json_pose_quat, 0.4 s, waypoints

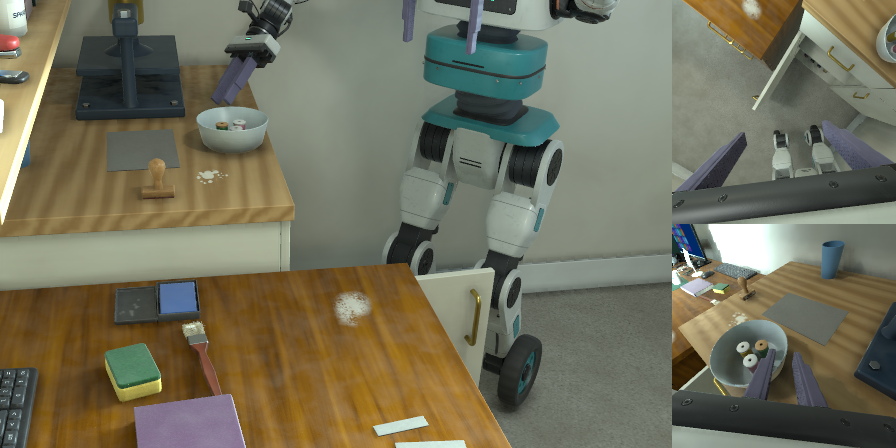R 551 -402 940, 79 2 -61, -16 -96 -23, 29. L 436 62 1128, 0 0 -100, 0 -100 0, 128. Camera 1954 792 1556, -76 -47 -45, -55 84 4
{"right": {"position": [0.551, -0.402, 0.940], "rotation": [0.072, -0.890, 0.123, -0.434], "gripper": 0.029}, "left": {"position": [0.436, 0.062, 1.128], "rotation": [0.001, 1.000, 0.001, 0.000], "gripper": 0.128}}

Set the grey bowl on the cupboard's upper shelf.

{"right": {"position": [0.605, -0.400, 0.899], "rotation": [0.074, -0.891, 0.125, -0.431]}, "left": {"position": [0.436, 0.062, 1.127]}}
